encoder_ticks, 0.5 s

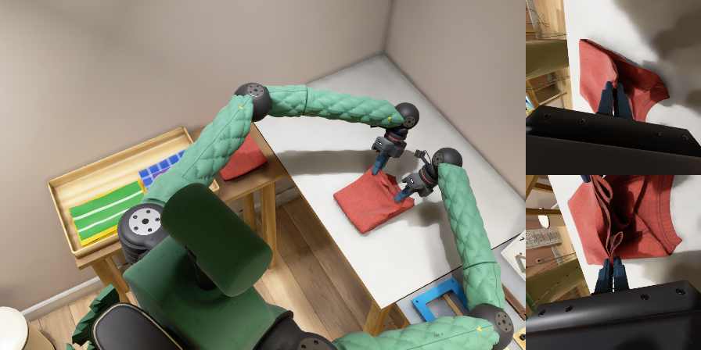R joints 63 30 -67 83 99 -95 -16, 797 -63 89, -42 37 -83, 79 -30 -53, 4. L joints 85 19 -102 66 -65 98 -61, 842 57 87, -55 0 -83, 80 -30 -53, 5. Torso joints 704. Base. Camera -186 -424 1620, 41 41 -82, 67 -74 -4
2762,2388,1286,2994,3173,971,1867,4,3010,2267,889,2800,1304,3168,1350,5,704,0,0,2048

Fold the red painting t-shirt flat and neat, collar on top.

2763,2387,1286,2991,3174,970,1867,2,3010,2267,888,2798,1304,3169,1349,2,704,0,0,2048
